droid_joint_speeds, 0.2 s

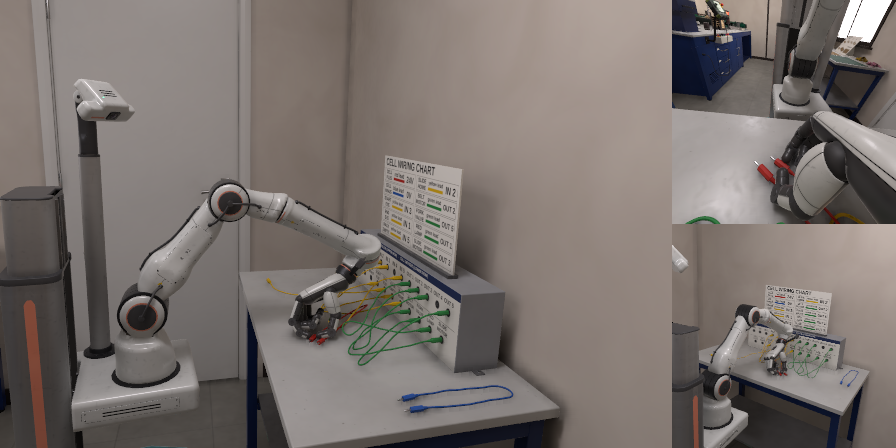R joints 6 31 86 -58 134 157, 485 -123 -2, -17 -39 -90, -92 40 0, 1, tips 25 50 154, 26 82 157, 9 62 106, -14 57 94, -30 55 85. Torso joints 284. Base. Camera 66 -1282 573, 37 91 -20, 93 -37 4

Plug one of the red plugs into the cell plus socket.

[0.00, 0.00, 0.00, 0.00, 0.00, 0.00, 1.00, 0.005, 0.087, -0.036, 0.015, -0.078, -0.040, 0.002, -0.003, -0.025, 0.000, 0.000, -0.016, -0.002, 0.000, -0.021, 0.000, 0.000, 0.000, 0.00]
